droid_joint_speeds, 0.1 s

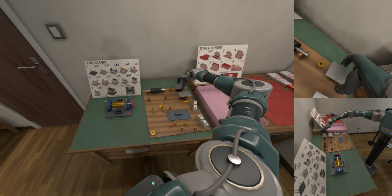R joints 68 77 -88 60 90 -31 9, 547 -631 69, 4 0 -100, 93 -38 4, 69, tips 14 5 124, 24 89 125, 7 89 125, -10 40 66, -21 39 59. Torso joints 705. Base. Head -30 47. Camera 122 -47 626, 59 -34 -73, -50 -86 0

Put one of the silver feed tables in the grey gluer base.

[0.00, 0.00, 0.00, 0.00, 0.00, 0.00, 0.00, 0.28, 0.000, 0.000, 0.000, 0.000, 0.000, 0.000, 0.000, 0.000, 0.000, 0.000, 0.000, 0.000, 0.000, 0.000, 0.000, 0.000, 0.000, 0.000, 0.00, 0.00, 0.00]
